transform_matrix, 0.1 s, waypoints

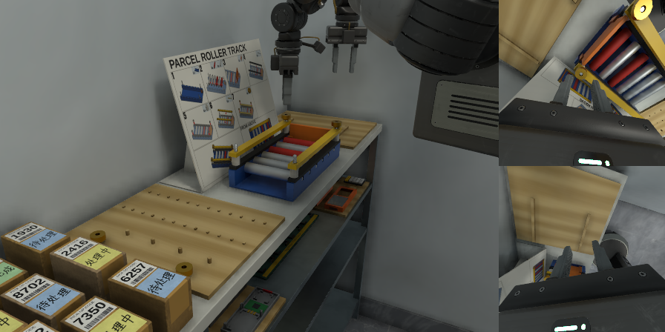R 576 -281 1024, 0 0 -100, -71 -70 0, 38. L 591 -46 970, 1 0 -100, -70 71 0, 36. Camera -162 825 1247, 66 -64 -38, -70 -72 0
right matrix: 0.700 -0.714 0.003 0.576 -0.714 -0.700 0.004 -0.281 -0.001 -0.005 -1.000 1.024; gripper: 0.038
left matrix: -0.710 -0.704 0.006 0.591 -0.704 0.710 0.001 -0.046 -0.005 -0.003 -1.000 0.970; gripper: 0.036

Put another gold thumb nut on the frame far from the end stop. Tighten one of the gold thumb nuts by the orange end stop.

right matrix: 0.699 -0.715 0.004 0.576 -0.715 -0.699 0.001 -0.281 0.002 -0.004 -1.000 1.030
left matrix: -0.709 -0.705 0.002 0.592 -0.705 0.709 -0.002 -0.045 0.000 -0.003 -1.000 0.977
